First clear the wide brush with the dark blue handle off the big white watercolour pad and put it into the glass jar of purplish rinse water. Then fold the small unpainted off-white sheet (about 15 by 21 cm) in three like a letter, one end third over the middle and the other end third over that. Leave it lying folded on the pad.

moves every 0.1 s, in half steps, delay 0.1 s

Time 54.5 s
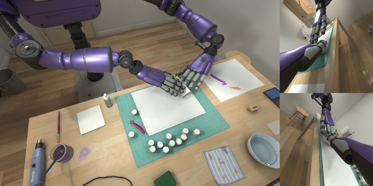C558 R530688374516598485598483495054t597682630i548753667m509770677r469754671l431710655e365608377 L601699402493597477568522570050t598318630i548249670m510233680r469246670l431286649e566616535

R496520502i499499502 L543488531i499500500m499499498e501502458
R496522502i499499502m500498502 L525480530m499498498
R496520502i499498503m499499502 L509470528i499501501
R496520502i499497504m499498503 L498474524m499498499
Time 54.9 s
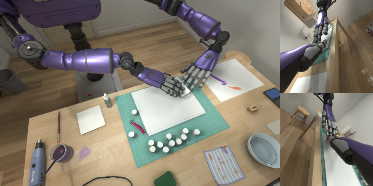C558 R530692374515598485599484496054t597682630i548753667m510769677r469754671l431710655e366609378 L610696408493597476568522570051t598318630i547248669m509233679r469246670l431286649e566614535

R496520502 L496482516
R496520502i499497504m499498503 L498492508
R496512502m499498502 Lm500499499
Ri499498502
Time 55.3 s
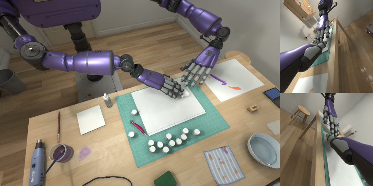C558 R530696374515598485599484496052t597682630i547751670m509769679r469754671l431710655e366612379 L609692411494597477568521570051t598318630i547249670m508231678r469246670l431286649e567611539

Rm499498501
hold
Ri500499501
hold
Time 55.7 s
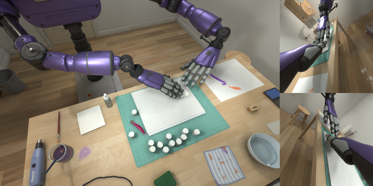C558 R530696374515598485599484496052t597682630i546750670m507768678r469754671l431710655e366612379 L609692411493597477568522570051t598318630i547249670m508231678r469246670l431286649e567612539

Ri501499500
L496500502
L490504502
L486512502
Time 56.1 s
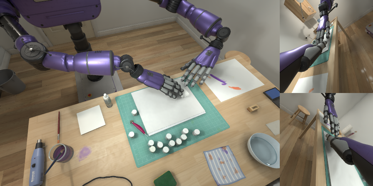C558 R530696374515598485599484496052t597682630i546751669m507768678r469754671l431710655e366612379 L609692411493597477568522570051t598318630i547249670m508231678r469246670l431286649e567612539

Rm500499502 L486522502
L488528502
L492528502
R498498502m500499501 L496520502
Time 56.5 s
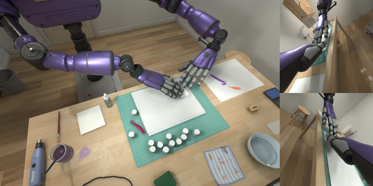C558 R530696374515598485599484496052t597682630i547751669m508768679r469754671l431710655e366612379 L606697410493597477568521570051t598318630i547249670m508231678r469246670l431286649e566613539

R498490502i501500502 L498512502
R494478506e512486506 L500508504m500501501
R490466510i500500501 L498506502m500502502
R478468522i499501498m500501499
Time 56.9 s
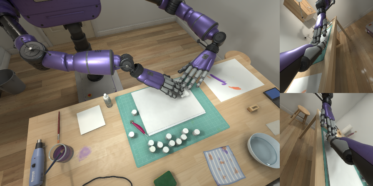C558 R530694374515598485599484496052t597682630i548751670m508768679r469754671l431710655e366610378 L606700410492597476568523570053t598318630i547248668m507230676r469246670l431286649e566615539

R459484539i500502497 Lm500503503
R455508541i500500499
R469528529 Li500502502m500503504
R484540516e504518510
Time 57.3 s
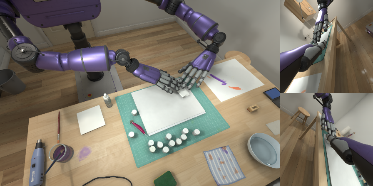C558 R523691380516597484598483495052t597682630i547752669m508768678r469754671l431710655e359610372 L606700410492597475568523569052t598318630i547248669m507231677r469246670l431286649e566616538

R494540508 Lm501503504
R498528504
R496522502
R494514502m501498502 Lm501503503
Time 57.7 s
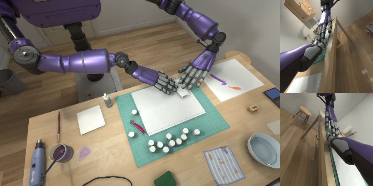C558 R522698382516597484598483495054t597682630i546753667m507770677r469754671l431710655e358614373 L606700410492597475568524570051t598318630i546249669m507231678r469246670l431286649e566615539

R494504502i501497503
R496486502i501497504m501497503 Lm501504504
R496466502i501496505m501496504
R502460490
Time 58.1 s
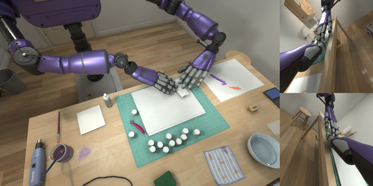C558 R522697382517597485598483495053t597682630i547752667m507770677r469754671l431710655e358614373 L606700410492597475568524570051t598318630i547249669m508231678r469246670l431286649e566616539

R513466468m500499501e524472510
R521480448i499501499m500501499e530478517
R527490436m500502499
R525502444i500502498
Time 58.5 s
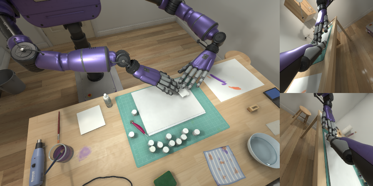C558 R524691376513598485599486496051t597682630i547749671m508767679r469754671l431710655e361608374 L606700410492597475568523570051t598318630i547249669m508232678r469246670l431286649e566615539

R517518458i500501499
R508532478
R502536492
R496534498m499498502
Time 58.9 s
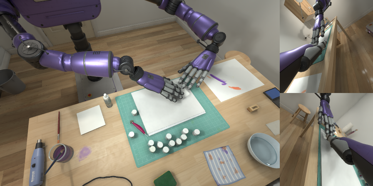C558 R529694366512598486599487497053t597682630i547751669m509770677r469754671l431710655e366609378 L606700410492597475568523570051t598318630i547249669m508232678r469246670l431286649e566615539

R494528500m499496504 Li499501502
R494522500m499495505
Ri501498502m499495506
Rm499495506
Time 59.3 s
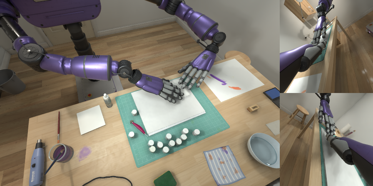C558 R529699366518597485598481496054t597682630i546753668m508771675r469754671l431710655e363613377 L606700410492597475568523570051t598318630i546249670m508232678r469246670l431286649e566615539

Ri501497503m500494506 Li501501501
Rm500494506
R496504500i501497503 L500500506
R494496500i501497504m500494507 L500492506m500503504
